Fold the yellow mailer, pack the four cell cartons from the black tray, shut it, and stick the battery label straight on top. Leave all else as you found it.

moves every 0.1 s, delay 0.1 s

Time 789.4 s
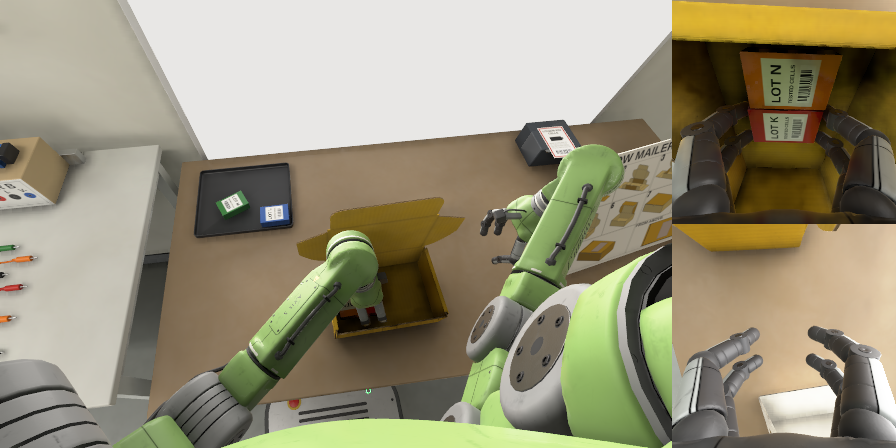C560 R590663330483599498486500599053t518466647i518535646m482535646r482465647e558611267 L520684306522598504483500599073t519546647i518456647m482456647r482546647e456627245

Lt500503500i500497500m500497500r500502500
Lt500504500i500494500m500494500r500504500
hold
Lt500501500
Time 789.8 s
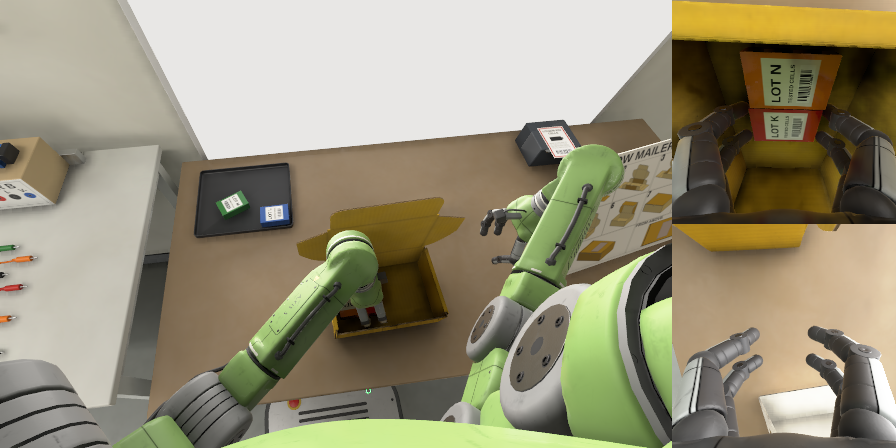C560 R590663330483599498486500599053t518466647i518535646m482535646r482465647e558611267 L520684306522598504483500599081t519550647i518452647m482452647r482549647e456627245

hold
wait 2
L499496499
L499489500
L498483500
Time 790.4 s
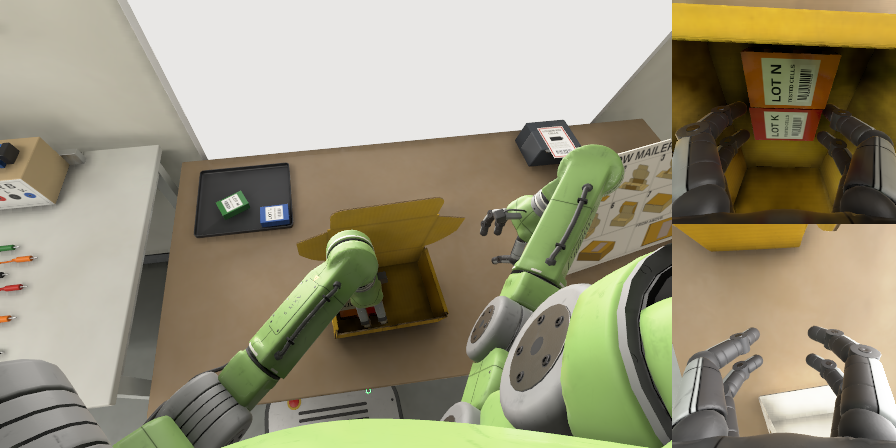C560 R590663330483599498486500599053t518466647i518535646m482535646r482465647e558611267 L519683306522598504483500599084t519550647i518450647m482450647r482550647e455627245

L499482499
L498480499
L497478498
L496475497
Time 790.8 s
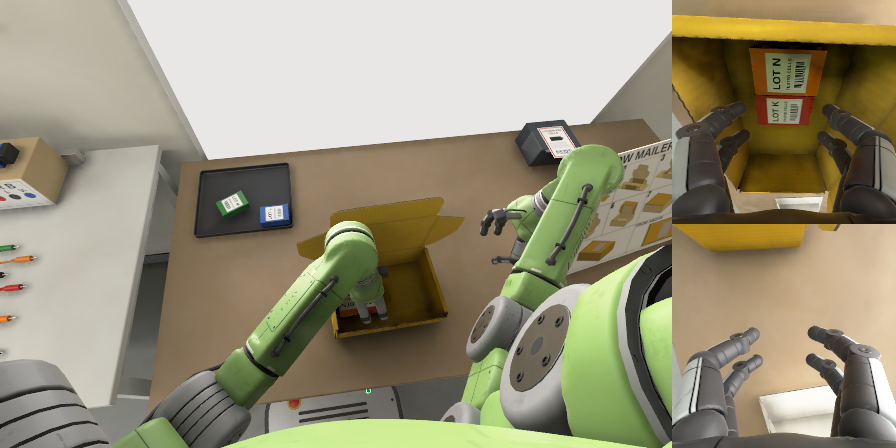C560 R590663330483599498486500599053t518466647i518535646m482535646r482465647e558611267 L519674306522597504483500599084t519550647i518450647m482450647r482550647e455624245

L495475496
L490478495
L483484493
L483490494
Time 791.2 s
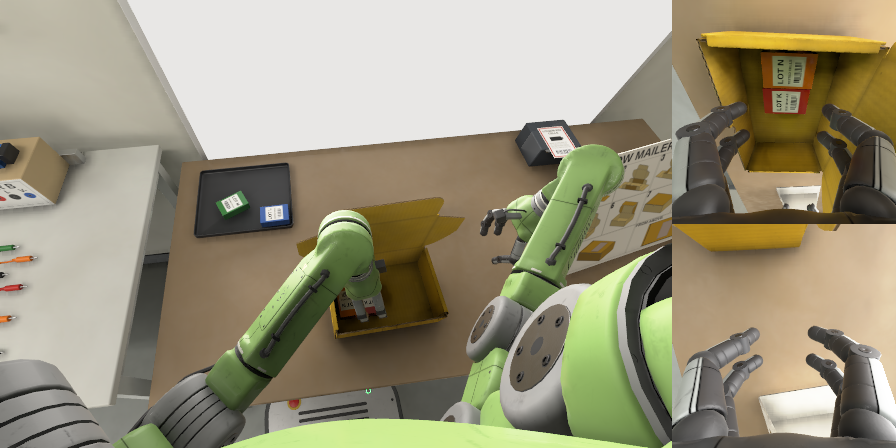C560 R590663330483598497486500599053t518466647i518535646m482535646r482465647e558611267 L516666304522597504483499599084t519550647i518450647m482450647r482550647e454621244

L490496496
hold
L500500499500500500500
hold
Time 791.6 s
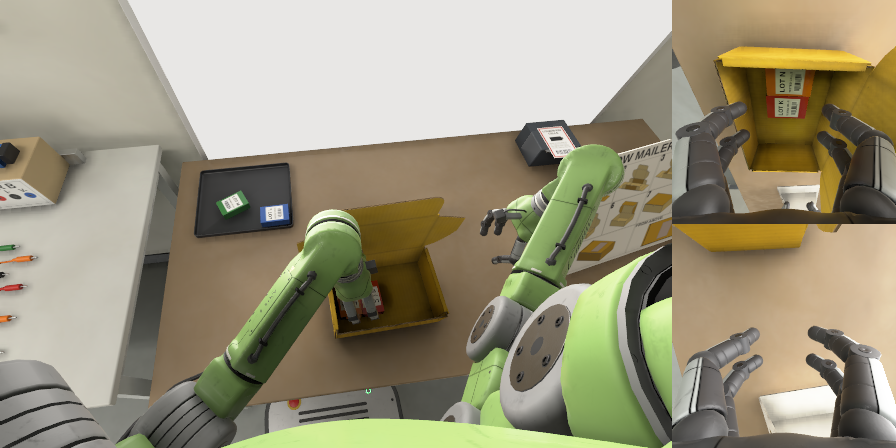C560 R590663330483599498486500599053t518466647i518535646m482535646r482465647e558611268 L513664303522597504483500599084t519550647i518450647m482450647r482550647e452621241

L492499498500500502500t500501500i500499500m500499500r500501500
L478496496499500506500
L468494494498500509500i500498500
L465494493497500511500t500501500i500499500m500499500r500501500
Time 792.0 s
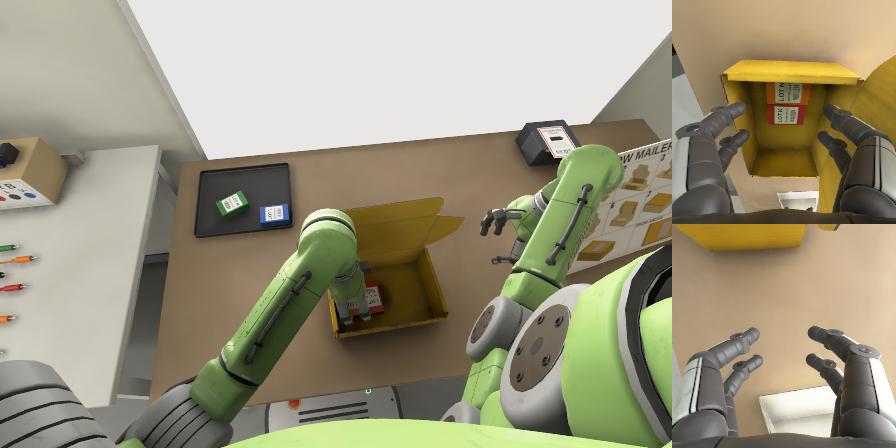C560 R590663329483598498486500599053t518466647i518535646m482535646r482465647e558611267 L507663302517599503483500599085t519551647i518450647m482449647r482551647e451620240

L465495493497500511500t500501500i500498500m500498500r500502500
Re500499500 L466495493497501511500t500501500i500499500e497495496
L466497495498501510500m500499500
L464498499498500508500
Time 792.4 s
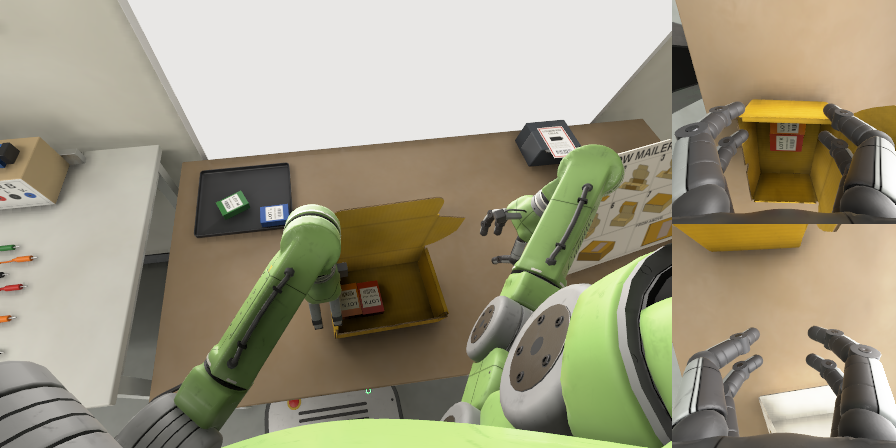C560 R590663330483599497486500599053t518466647i518535646m482535646r482465647e558611268 L490661300501600499484501599087t519552647i518448647m482448647r482552647e449617237

L461500501499499507500
L460500501499499506500
L464500506499498503500
L471502514500496500500
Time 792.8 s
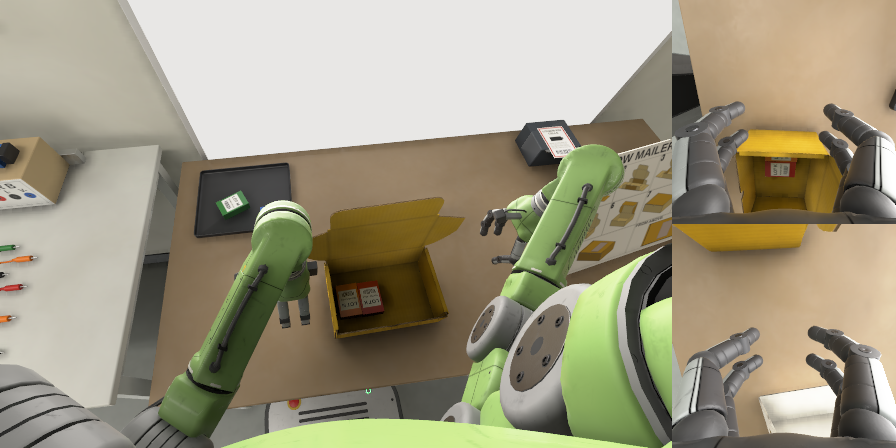C560 R590663330483599498486500599053t518466647i518535646m482535646r482465647e558611268 L474661301494600497482502598087t519552647i518448647m482448647r482552647e448616234

L476503520501494498500
L478503522502493497500
L477503522502493497500
L477503522501493497500
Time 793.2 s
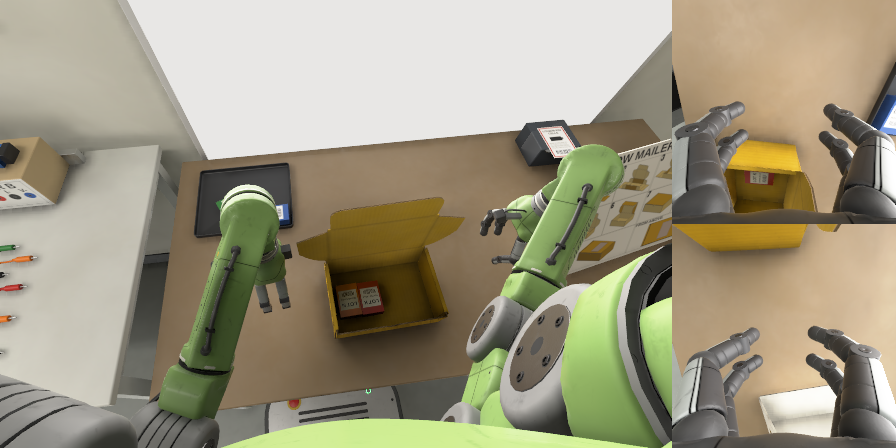C560 R590663329483599498486500599053t518466647i518535646m482535646r482465647e558611267 L464663310498600498473502596088t519552647i518448647m482448647r482552647e449618238

L479503522501490498500
L483503522502486499500
L487503521502483500500
L488503521501482500500
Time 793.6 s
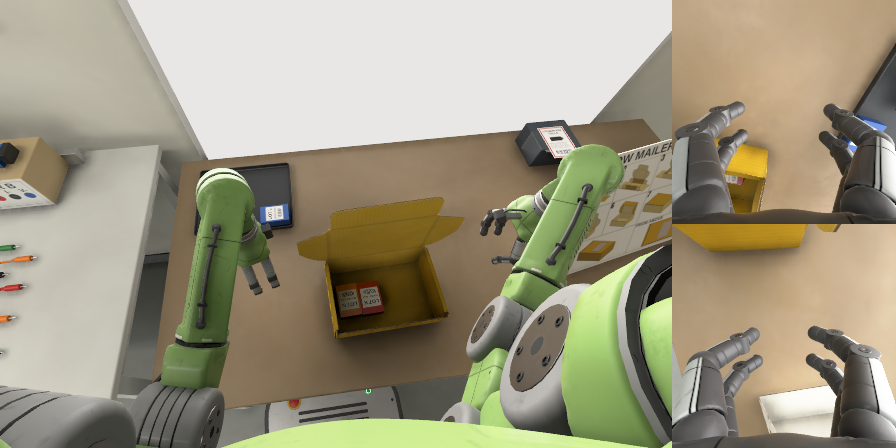C560 R590663329483599498486500599053t518466647i518535646m482535646r482465647e558611267 L457665320501600499455502589088t519552647i518448647m482448647r482552647e450619246

L488503521501482500500
L488503521501483500500
L488503521502482500500
L487503520502482500500
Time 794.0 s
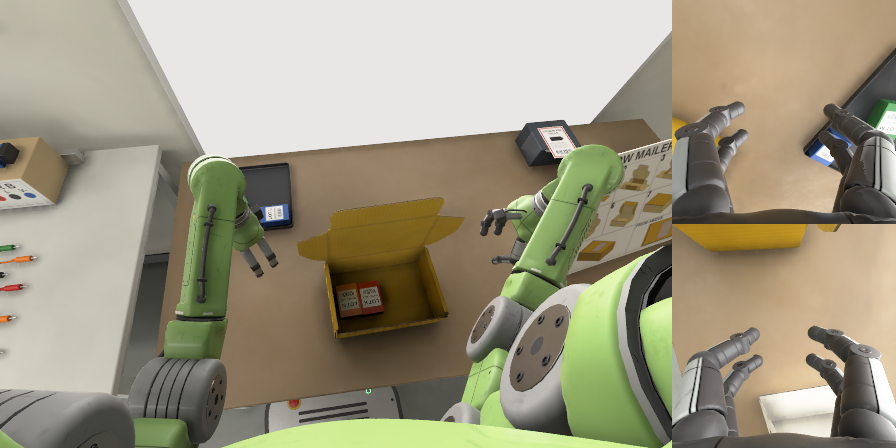C560 R590663329483599498486500599053t518466647i518535646m482535646r482465647e558611267 L453666328502600499436502577088t519552647i518448647m482448647r482552647e450618252

L487502520501482500500
L487502521501483499500
L488502521501483500500
L488503521502482500500
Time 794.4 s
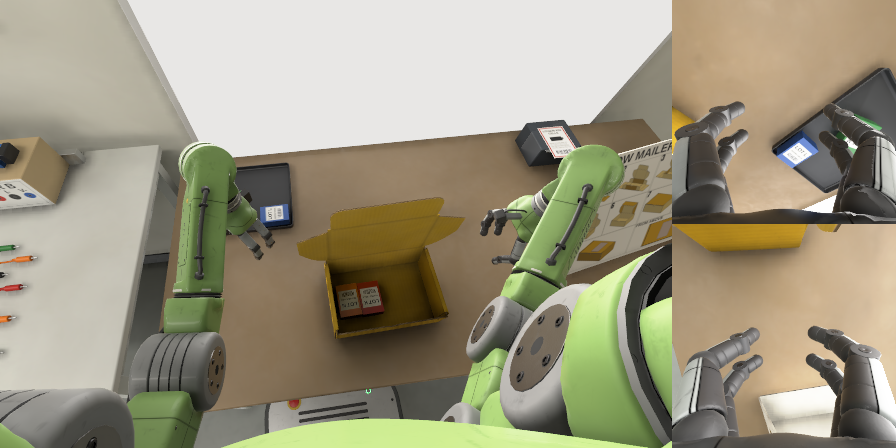C560 R590663329483599498486500599053t518466647i518535646m482535646r482465647e558611267 L447667339502600501416501555088t519552647i518448647m482448647r482552647e448617262

L489503519502482500500
L490503516501482500500
L492503513501483500500t500501500i500499500
L492503514502482500500
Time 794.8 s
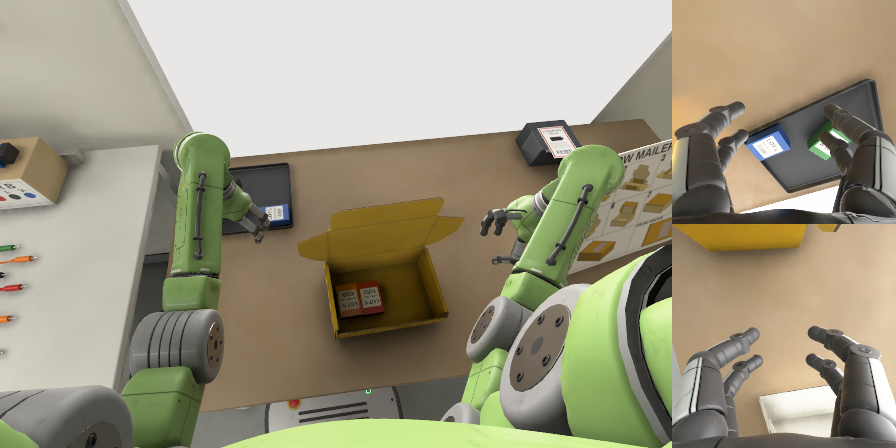C560 R590663329483599498486500599053t518466647i518535646m482535646r482465647e558611267 L443669345502600502406501534088t519552647i518448647m482448647r482552647e447616267

L492504514501482501500
L492502514501482501500
L492502513501483500500m500499500
L492502513502483500500
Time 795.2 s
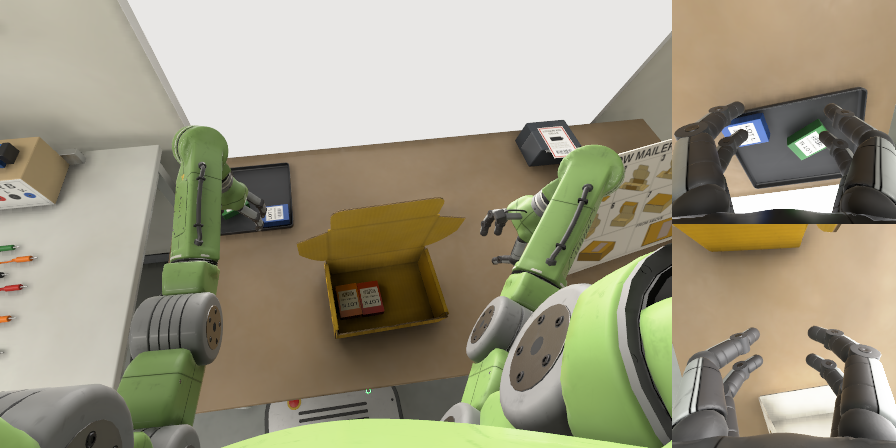C560 R590663329483599498486500599053t518466647i518535646m482535646r482465647e558611267 L439671352501600503400500505089t519553647i518447647m482448647r482552647e446614273

L492503513502482500500
L492503514501482501500
L492503514501482501500t500501500i500499500r500501500
L492503514501482500500
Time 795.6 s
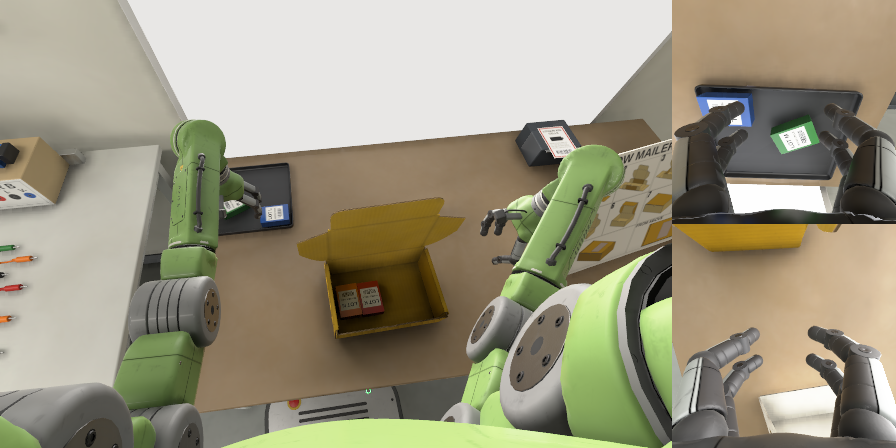C560 R590663329483599498486500599053t518466647i518535646m482535646r482465647e558611267 L437672358499600504402500482089t519553647i518447647m482447647r482552647e445613278

L492504513501482500500
L491503513501483500500
L490506516501483500500
L488513520501483501500
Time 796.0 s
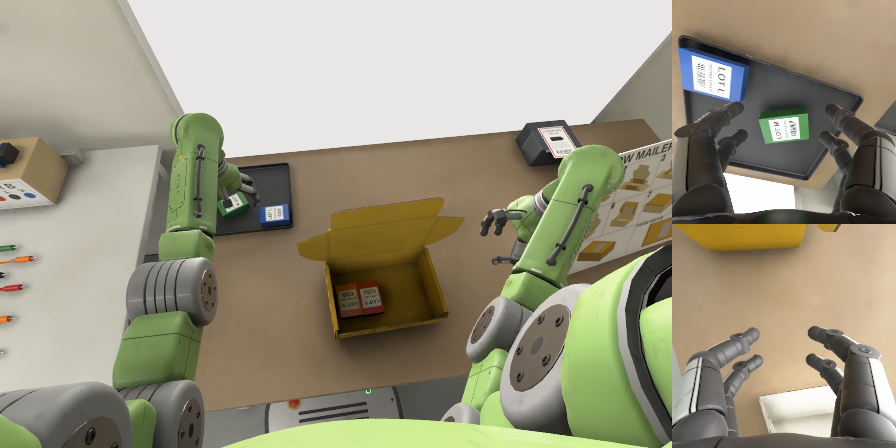C560 R590663329483599498486500599053t518466647i518535646m482535646r482465647e558611267 L433674364498600505410500457090t519553647i518447647m482447647r482553647e444611284

L489514518501487501500
L494507509
hold
hold
